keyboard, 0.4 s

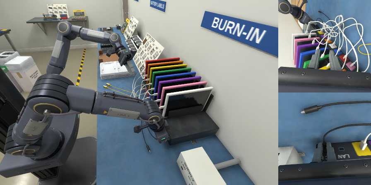R 129 569 340, 36 93 8, -23 0 97, 10. L -36 394 669, 47 62 -63, -37 79 49, 24. Base. Camera 607, 1 64 77, 100 -1 0

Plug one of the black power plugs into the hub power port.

R> d5 w1 x4
